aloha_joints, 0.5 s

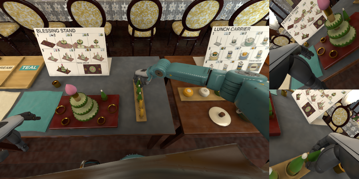R joints 63 31 -84 77 -121 37 -155, 546 -94 46, -9 15 -98, 87 50 0, 22, tips 15 27 125, 22 64 126, 4 64 125. L joints -32 33 32 142 42 -75 10, 295 379 144, 0 0 -100, -100 0 0, 96, tips 15 12 123, 21 -106 124, 4 -106 125. Torso joints 364. Base. Head -8 55. Camera 121 -10 609, 57 -8 -82, -14 -99 0
[-0.553, 0.583, 0.567, 2.486, 0.733, -1.314, 0.170, 1.00, 0.015, 0.012, 0.123, 0.021, -0.106, 0.124, 0.004, -0.106, 0.125, 1.101, 0.533, -1.460, 1.348, -2.105, 0.641, -2.698, 0.23, 0.015, 0.027, 0.125, 0.022, 0.064, 0.126, 0.004, 0.064, 0.125, 0.364, 0.000, 0.000, 0.000, -0.139, 0.961]

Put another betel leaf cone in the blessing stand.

[-0.553, 0.583, 0.568, 2.487, 0.733, -1.313, 0.169, 1.00, 0.015, 0.012, 0.123, 0.021, -0.106, 0.124, 0.004, -0.106, 0.125, 1.114, 0.545, -1.456, 1.375, -2.106, 0.661, -2.684, 0.07, 0.016, 0.041, 0.122, 0.021, 0.053, 0.123, 0.004, 0.060, 0.124, 0.364, 0.000, 0.000, 0.000, -0.138, 0.961]
